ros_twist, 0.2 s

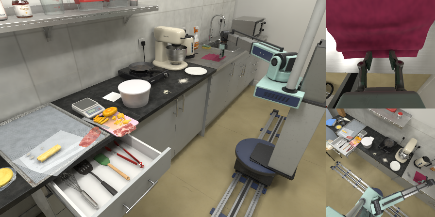R 697 -463 168, 0 0 -100, 6 -100 0, 45. Base. Camera -126 1579 834, 53 -66 -53, -78 -62 0

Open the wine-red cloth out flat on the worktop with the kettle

twist: {linear: {x: 0.000, y: -0.001, z: -0.018}, angular: {x: 0.00, y: 0.00, z: 0.00}}
gripper: {position: 0.045}
cmd_vel: {linear: {x: 0.000, y: 0.000}, angular: {z: 0.00}}
